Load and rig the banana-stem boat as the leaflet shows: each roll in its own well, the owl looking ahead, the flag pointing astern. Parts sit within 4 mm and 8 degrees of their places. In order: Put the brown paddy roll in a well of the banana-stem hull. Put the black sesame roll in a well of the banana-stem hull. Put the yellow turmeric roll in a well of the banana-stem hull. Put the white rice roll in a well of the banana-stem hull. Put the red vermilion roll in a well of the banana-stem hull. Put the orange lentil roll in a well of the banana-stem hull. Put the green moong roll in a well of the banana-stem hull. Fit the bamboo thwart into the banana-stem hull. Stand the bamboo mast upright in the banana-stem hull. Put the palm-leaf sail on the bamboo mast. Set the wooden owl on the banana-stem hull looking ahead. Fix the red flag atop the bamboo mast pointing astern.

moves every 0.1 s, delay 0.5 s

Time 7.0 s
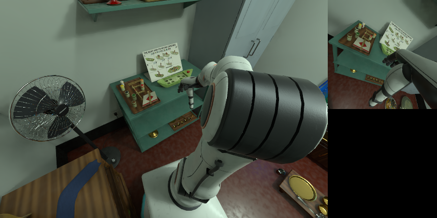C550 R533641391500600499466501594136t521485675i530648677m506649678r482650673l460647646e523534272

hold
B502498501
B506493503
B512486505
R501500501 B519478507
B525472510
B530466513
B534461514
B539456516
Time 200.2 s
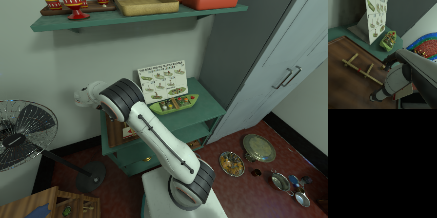C549 R428675380499600501593500537125t523491677i530646678m507629678r486557594l470555584e474563310

R501501500t500513501i500489500m500487500
R502503500t500515501i500487500m500487500
R502505500t500512500i500487500m500488500
R502506500t500512500i500486500m500487500
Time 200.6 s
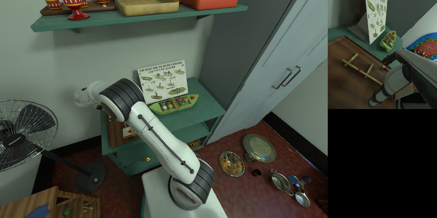C549 R428675380499600501593500537136t522485675i534648677m509648678r486557594l470555584e474563310

R502507500t500513500i500486500m500488500
R502508500t500513500i500487500m500488500
R501509500t500511500i500487500m500488500
R500508500t500510500i500487500m500488500
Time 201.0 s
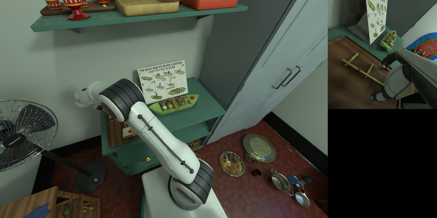C549 R428676380499600501593500537114t522500677i534634678m509635678r486557594l470555584e474564310

R500508500t500509500i500488500m500488500
R501509500t500509500i500489500m500488500
R501509500t500509500i500489500m500489500
R501508500t500510500i500489500m500488500
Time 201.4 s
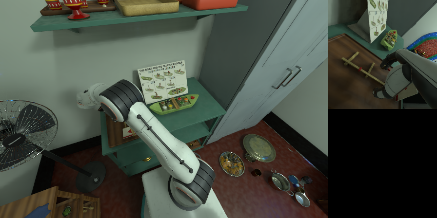C549 R428680380500600500593500537081t522515677i534616678m509619678r486557594l470555584e473565311

R501506500t500510500i500496500m500489500
R501505500t500511500i500496500m500495500
R502505500t500500499i500499500m501500500
R502504500t500503499i500495500m500498500r500500498l500500499
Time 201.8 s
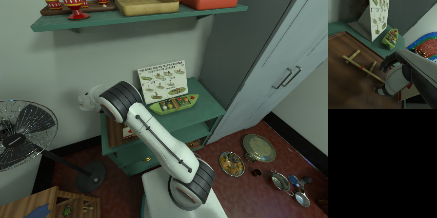C549 R428685381500600500593500537050t522528677i534599678m509601678r486557594l470555584e471568312

R501503500t500503500i500498500m500498500r499500500l500500501
Rt500503500i499500500m500499500l500500501
R501500499t500500501i500501500r500500501
R501499499t499500500m500499500
